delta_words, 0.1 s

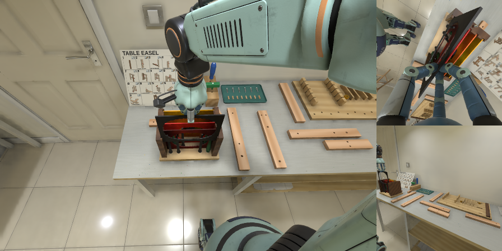R 7 411 307, 1 100 3, -2 -3 100, 0, tips 0 -11 146, 6 4 146, -5 4 147. Base. Camera 742, 0 84 55, 100 0 0

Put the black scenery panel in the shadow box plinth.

R down 6 near 1 open 12t500517490i480488485m521487483 B500500500
